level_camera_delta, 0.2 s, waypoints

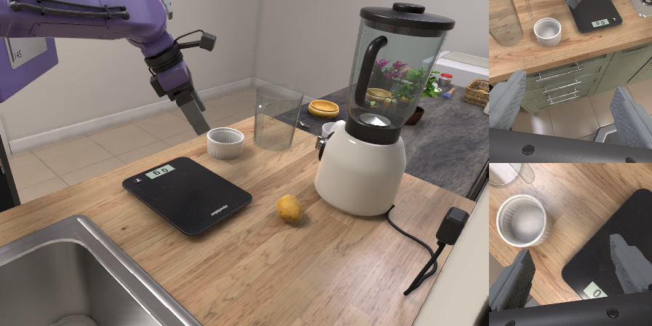R -67 297 673, 47 87 11, 19 2 -98, 84. L -234 159 985, 40 65 -65, -90 14 -42, 94. Camera 429, 4 51 86, 100 -9 0

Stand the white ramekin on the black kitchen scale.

R544525550502501513496 L500500500500500500500
